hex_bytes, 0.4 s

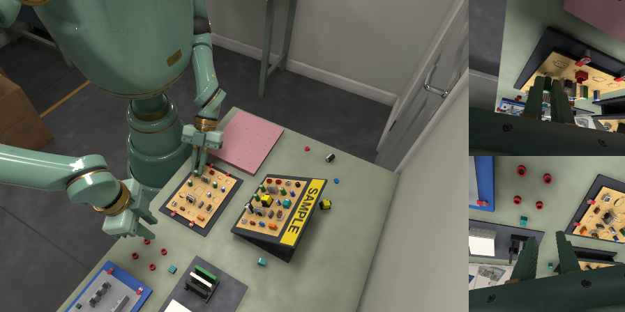R -181 662 314, 34 94 0, 1 0 100, 26. L -98 746 539, -18 77 -62, 96 0 -28, 11. Base. Camera 1585, 1 79 62, 100 -1 0

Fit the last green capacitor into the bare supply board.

800800800800800800C398097F681C800800800EC5800800800
